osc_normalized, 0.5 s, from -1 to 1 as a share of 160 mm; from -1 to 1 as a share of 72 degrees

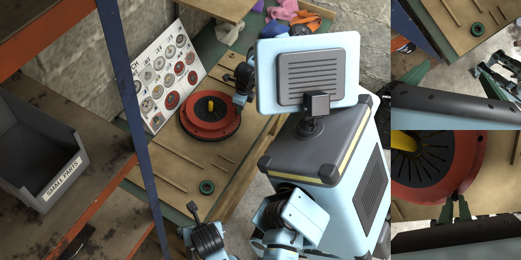R 429 -137 85, 0 0 -100, 13 -99 0, 14. L 289 398 154, 33 -35 -88, -72 -70 0, 110. Base. Camera 89 724 1237, 31 -48 -82, -84 -55 0

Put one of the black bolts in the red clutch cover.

[0.004, -0.009, -0.005, 0.001, 0.000, 0.226, 1.00, 0.000, 0.000, 0.000, 0.000, 0.000, 0.000, -1.00, 0.000, 0.000, 0.000]
